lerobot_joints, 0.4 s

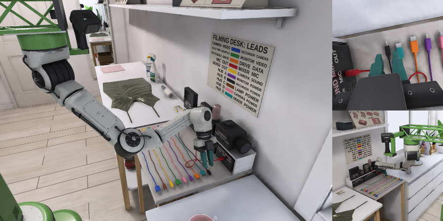R joints 49 50 -77 79 25 -103 111, 882 -233 843, 0 -42 -91, -100 0 0, 21. Torso joints 461. Base. Camera 473 -799 1492, 30 82 -48, 94 -35 -1
{"j1.pos": 49.1, "j2.pos": 49.8, "j3.pos": -76.9, "j4.pos": 79.4, "j5.pos": 25.1, "j6.pos": -102.8, "j7.pos": 110.9, "grip.pos": 22, "t1.pos": 461.0, "forward.pos": 0.0, "left.pos": 0.0, "turn_left.pos": 0.0}

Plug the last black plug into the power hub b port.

{"j1.pos": 49.1, "j2.pos": 49.8, "j3.pos": -76.8, "j4.pos": 79.0, "j5.pos": 25.0, "j6.pos": -102.5, "j7.pos": 110.9, "grip.pos": 23, "t1.pos": 460.9, "forward.pos": 0.1, "left.pos": 0.0, "turn_left.pos": 0.0}
